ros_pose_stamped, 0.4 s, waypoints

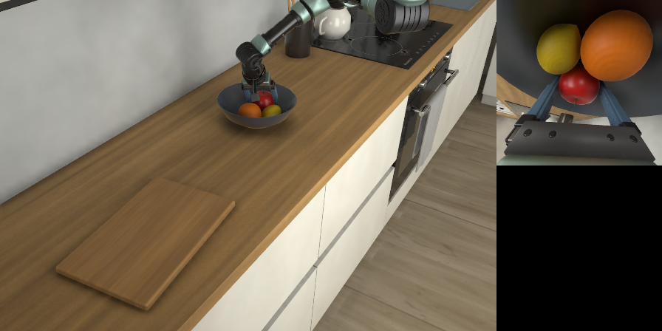R 494 -113 45, 11 -51 -85, 91 39 -12, 70. Camera -312 1194 845, 46 -69 -56, -83 -55 0
pose: {position: {x: 0.4940, y: -0.1132, z: 0.0446}, orientation: {x: 0.516, y: 0.813, z: -0.195, w: 0.189}}
gripper: {position: 0.0705}

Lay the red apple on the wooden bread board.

pose: {position: {x: 0.4912, y: -0.0907, z: 0.1288}, orientation: {x: 0.516, y: 0.812, z: -0.195, w: 0.189}}
gripper: {position: 0.0659}
